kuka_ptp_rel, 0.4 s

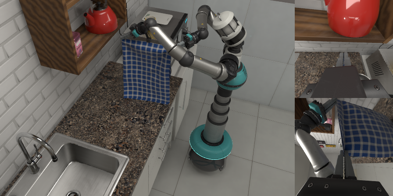R joints 122 15 -85 121 42 -54 -1, 352 214 1325, 61 77 -18, -11 -14 -98, 3. L joints 122 32 -91 49 91 -67 23, 651 240 1362, 80 -11 -59, 0 -98 18, 2. Torso joints 277. Camera 8 1523 2241, 25 -67 -70, -93 -36 0

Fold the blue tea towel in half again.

R: PTP_REL {A1 2.07, A2 0.14, A3 1.28, A4 -2.30, A5 4.17, A6 1.17, A7 -2.55}
R: GRIP(0.1)
L: PTP_REL {A1 1.10, A2 -1.80, A3 1.16, A4 -3.76, A5 -0.01, A6 -0.78, A7 -2.52}
L: GRIP(4.5)
